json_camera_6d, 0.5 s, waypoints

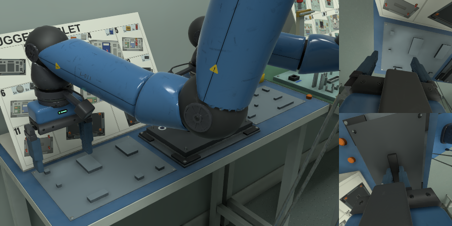R 78 18 951, -1 89 46, 63 36 -69, 21. L -213 85 759, -1 89 45, 78 -28 57, 94. Base. Camera 487, 0 -89 -45
{"right": {"position": [0.078, 0.018, 0.951], "rotation": [0.773, -0.288, 0.564, 0.634, 0.359, -0.685], "gripper": 0.021}, "left": {"position": [-0.213, 0.085, 0.759], "rotation": [-0.631, -0.355, 0.689, 0.775, -0.280, 0.566], "gripper": 0.094}, "base": [0.000, 0.000, 0.000]}

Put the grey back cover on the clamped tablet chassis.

{"right": {"position": [0.079, 0.019, 0.952], "rotation": [0.771, -0.292, 0.566, 0.637, 0.356, -0.684], "gripper": 0.020}, "left": {"position": [-0.215, 0.085, 0.760], "rotation": [-0.628, -0.350, 0.694, 0.778, -0.280, 0.563], "gripper": 0.094}, "base": [0.000, 0.000, 0.001]}
